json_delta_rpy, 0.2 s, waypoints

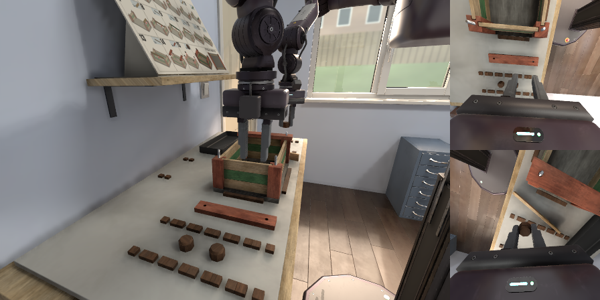R 400 -97 141, -1 0 -100, 84 55 -1, 26. L 377 334 175, 0 0 -100, -100 -8 0, 30. Camera 251 702 323, 43 -83 -34, -89 -45 -3

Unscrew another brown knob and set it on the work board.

{"right": {"position": {"x": 6.4, "y": -19.8, "z": -15.6}, "rotation": {"roll": 0.1, "pitch": -0.6, "yaw": -8.5}, "grip": 0.00}, "left": {"position": {"x": -0.1, "y": 0.4, "z": -0.1}}}
